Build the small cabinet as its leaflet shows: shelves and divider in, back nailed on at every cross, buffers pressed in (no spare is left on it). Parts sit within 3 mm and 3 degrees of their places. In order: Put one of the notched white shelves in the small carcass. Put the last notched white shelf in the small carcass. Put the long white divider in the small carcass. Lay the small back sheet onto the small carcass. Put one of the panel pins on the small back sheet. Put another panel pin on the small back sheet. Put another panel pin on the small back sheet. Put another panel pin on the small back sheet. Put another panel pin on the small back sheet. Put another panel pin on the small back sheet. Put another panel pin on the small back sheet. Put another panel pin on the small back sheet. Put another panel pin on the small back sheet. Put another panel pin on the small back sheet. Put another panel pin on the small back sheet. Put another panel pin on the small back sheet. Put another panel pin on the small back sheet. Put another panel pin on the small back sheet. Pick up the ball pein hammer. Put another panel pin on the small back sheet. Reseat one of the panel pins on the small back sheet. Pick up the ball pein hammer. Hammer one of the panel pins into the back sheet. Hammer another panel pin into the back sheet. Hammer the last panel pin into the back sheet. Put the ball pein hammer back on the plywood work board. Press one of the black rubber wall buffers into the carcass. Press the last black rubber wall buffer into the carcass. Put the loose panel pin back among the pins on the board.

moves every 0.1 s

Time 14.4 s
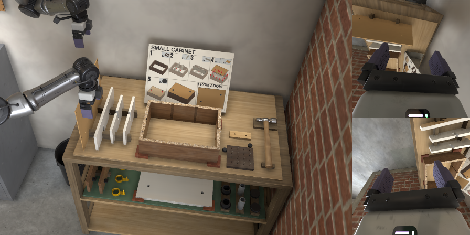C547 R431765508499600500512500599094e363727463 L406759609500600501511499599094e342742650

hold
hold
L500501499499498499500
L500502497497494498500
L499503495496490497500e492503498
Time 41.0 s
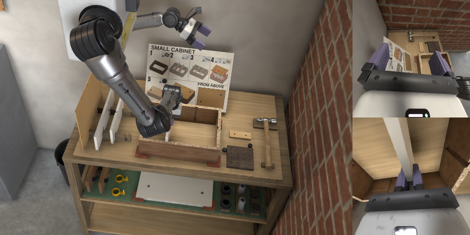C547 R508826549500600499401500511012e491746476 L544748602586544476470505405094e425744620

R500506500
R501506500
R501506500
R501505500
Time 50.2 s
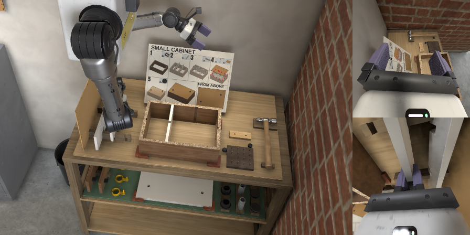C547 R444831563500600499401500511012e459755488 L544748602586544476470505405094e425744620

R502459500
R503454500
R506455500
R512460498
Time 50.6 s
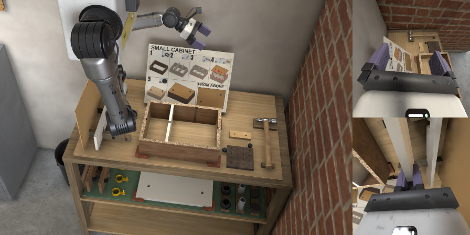C547 R446811563500600499401500511012e462755483 L544748602586544475470505405094e425744620

R520466496e518497493
R530473494
R538479492
R542488492
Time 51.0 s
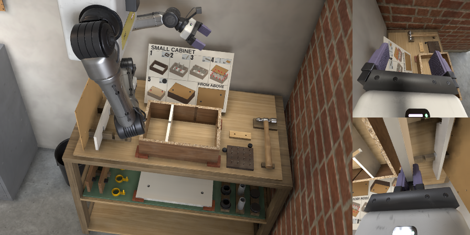C547 R459801560500600499401500511012e470754480 L545748602586544476470505405094e425744620

R544495493
R546498493
R546499491
R546499491
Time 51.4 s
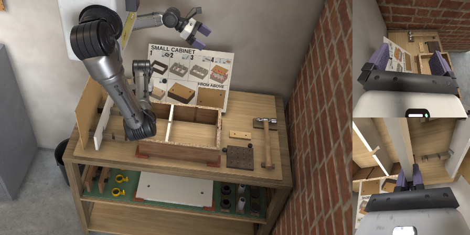C547 R477800557500600499401500511012e480751475 L545748602586544476470505405094e425744620

R546499492e526490492
R546500492
R546500491
R545500491
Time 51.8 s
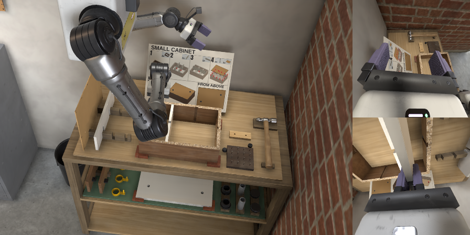C547 R496800553500600499401500511012e489747472 L545748602586544476470505405094e425744620

R545500493
R545499493
R545499492
R545499491
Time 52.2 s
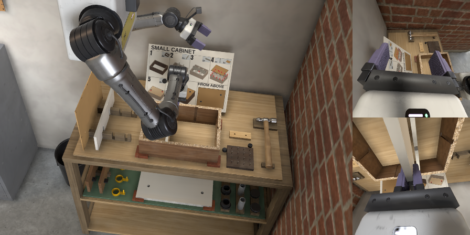C547 R514800550500600499401500511012e497743470 L544748602586544476470506405094e425744620

R545500492
R544503494
R541508494
R532510495
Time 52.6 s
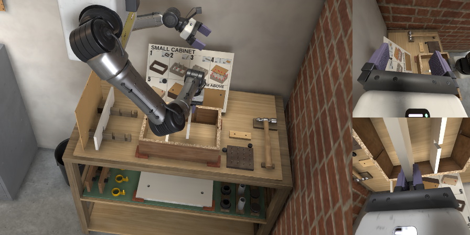C547 R532802547500600499401500511012e503739472 L545748602586544476470506405094e425744620

R522509496
R511505499
R504502500
hold
hold
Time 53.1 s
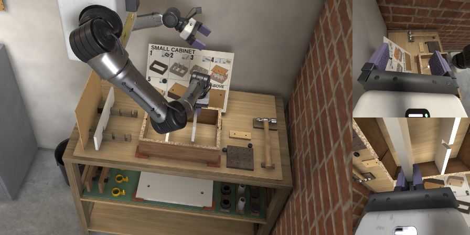C547 R536805546500600499401500511012e505738473 L544748602586544476470505405094e425744620

hold
R500501500
R500503500
R501504500
R501505500
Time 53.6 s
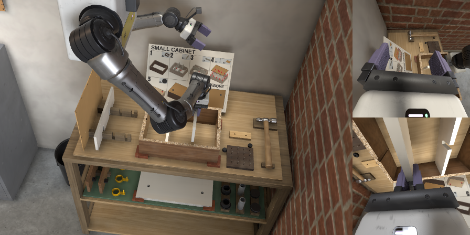C547 R536806546500600499401500511012e504738474 L544748602586544476470505405094e425744620

R501505500
R500506499
R500505499
R500505500
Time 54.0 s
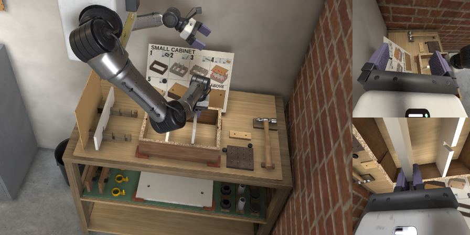C547 R536808546500600499401500511012e504738474 L544748602586544476470505405094e425744620

R500505501
R500506500
R500506500
R501505500
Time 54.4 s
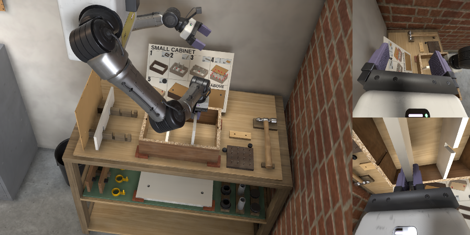C547 R536811546500600499401500511012e503739475 L544748602586544476470505405094e425744620

R501505501
R500505500
R500505500
R500506500
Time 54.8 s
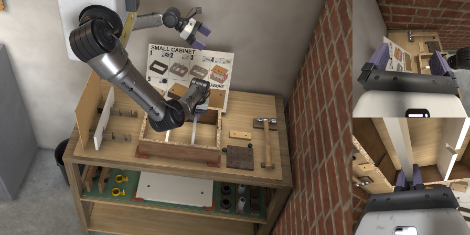C547 R536813546500600499401500511012e503739477 L544748602586544476470505405094e425744620

R500506500
R500506500
R500505500
R500506500
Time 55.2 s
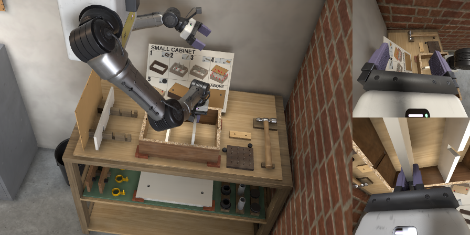C547 R536816546500600499401500511012e502739478 L544748602586544476470505405094e425744620

R500506500
R500506500
R500505500
R500505501
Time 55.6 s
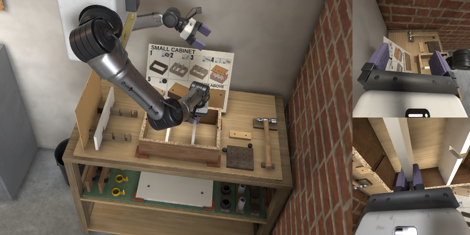C547 R536818546500600499401500511012e501740479 L544748602586544476470505405094e425744620

R500505500
R500505500
R500505500
R500505500
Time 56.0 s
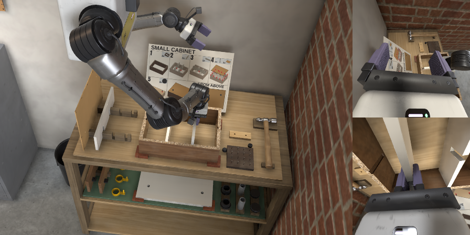C547 R536821546500600499401500511012e501740481 L544748602586544476470505405094e425744620

R500506500
R500506500
R500505500
R501505500
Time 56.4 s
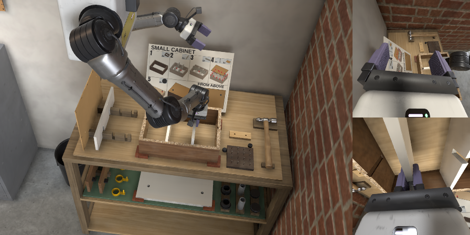C547 R536823546500600499401500511012e500740482 L544748602586544476470506405094e425744620

R501505500
R500506500
R500505500
R500506499
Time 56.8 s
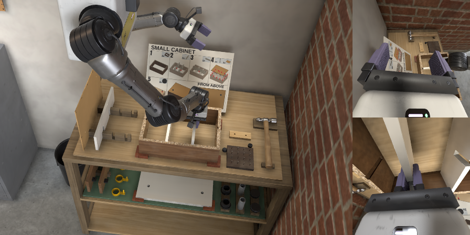C547 R536825546500600499401500511012e500741484 L545748602586544476470506405094e425744620

R500505500
R500505500
R500505501
R500506501
